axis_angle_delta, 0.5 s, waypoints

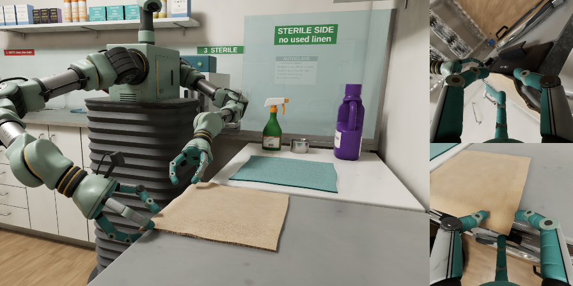R 355 -599 853, 79 29 -53, 3 -89 -45, 56, tips 0 -36 147, 31 18 147, -31 18 146. L 349 -365 859, 4 -81 -59, 18 58 -79, 51, tips 0 33 147, 29 -16 146, -29 -16 146. Camera 655 -1091 1142, -29 93 -21, 95 30 2

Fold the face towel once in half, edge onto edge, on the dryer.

right position: 0.3 0.0 0.1; rotation: -0.79 -0.57 -0.21 0.1; gripper: 4.3; thumb: 0.0 0.8 0.0; index: -0.6 -0.3 0.0; middle: 0.4 -0.3 0.0
left position: 0.0 -0.1 0.7; rotation: 0.10 -0.08 0.99 0.1; gripper: 4.0; thumb: 0.0 -0.6 0.0; index: -0.4 0.2 0.0; middle: 0.4 0.2 0.0
